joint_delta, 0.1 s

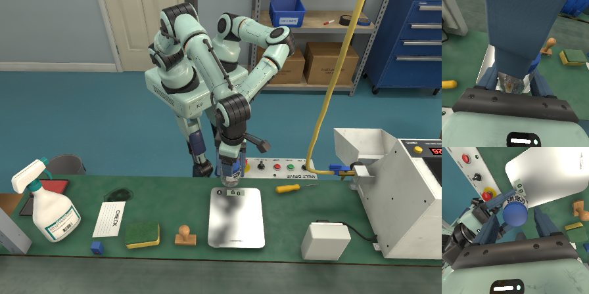R joints 2 39 -18 71 -1 73 134, 462 -303 183, -15 15 -98, 49 -85 -20, 74. L joints -11 78 42 92 31 -41 96, 452 -295 116, 60 -60 -53, -71 -71 0, 63. Torso joints 340. Camera 865 -725 796, -53 50 -69, 69 73 0

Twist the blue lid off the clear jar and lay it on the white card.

R501504499519501477499510 L500500500501500500500489
